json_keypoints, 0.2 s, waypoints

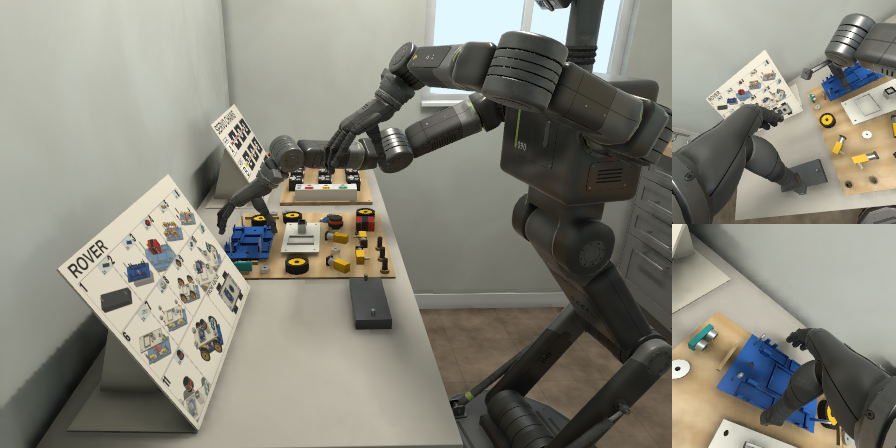R 705 -208 61, 0 -1 -100, 98 -19 0, 96, tips 15 -19 119, 21 113 120, 4 113 122, -13 114 117, -28 111 98. L 475 -2 275, 0 0 -100, -100 0 0, 96, tips 15 12 123, 21 -106 124, 4 -106 125, -13 -107 122, -28 -104 102. Base. Camera 720 980 551, -19 -91 -38, -98 20 0
{"right": {"points": [705.7, -206.3, 181.3, 648.4, -196.4, 61.3, 762.2, -218.9, 61.2], "thumb": [15.0, -18.9, 119.4], "index": [21.1, 112.6, 120.2], "middle": [3.9, 113.4, 121.9], "ring": [-12.6, 113.9, 117.4], "little": [-28.2, 110.6, 97.6]}, "left": {"points": [474.9, -2.3, 394.8, 416.5, -2.3, 275.0, 532.5, -2.2, 274.7], "thumb": [15.1, 12.0, 123.1], "index": [21.1, -105.7, 124.2], "middle": [4.0, -106.2, 125.3], "ring": [-12.5, -106.9, 121.5], "little": [-28.1, -104.4, 102.2]}, "base": [0.0, 0.0, 0.000]}

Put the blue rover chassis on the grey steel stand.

{"right": {"points": [704.5, -207.4, 160.6, 647.6, -197.3, 40.5, 761.6, -218.8, 40.7], "thumb": [15.0, -19.2, 119.3], "middle": [3.9, 113.6, 121.9]}, "left": {"points": [474.6, -2.6, 395.0, 416.3, -2.6, 275.2, 532.3, -2.5, 274.9]}, "base": [0.2, -0.2, 0.000]}
